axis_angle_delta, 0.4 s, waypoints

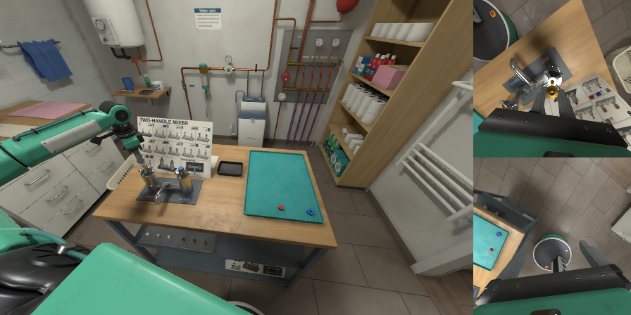R 421 -421 1141, 0 0 -100, -57 -82 0, 110. L 468 595 1026, 0 0 -100, 49 87 0, 25. Base. Camera 133 30 1467, 71 26 -65, 35 -94 0

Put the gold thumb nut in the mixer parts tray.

right position: 0.0 0.0 0.0
left position: 2.4 -9.0 0.1; rotation: 0.00 0.00 -1.00 26.1; gripper: 1.9
base: 0.0 0.0 0.0
